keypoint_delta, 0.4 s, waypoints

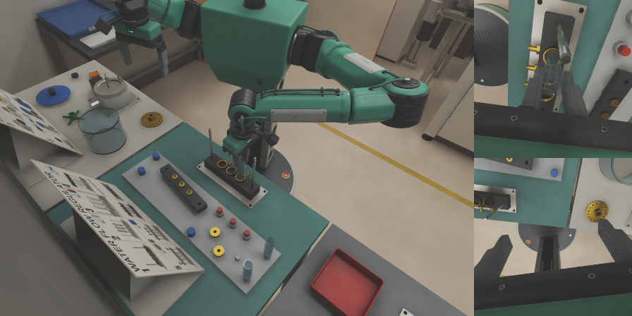R -240 466 742, 0 100 0, -91 0 42, 110. L 27 698 597, 0 100 0, -67 0 -75, 23. Camera 826, 2 75 66, 100 -2 0

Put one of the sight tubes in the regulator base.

R501500500499500499499500499 L500504501515499515485500481
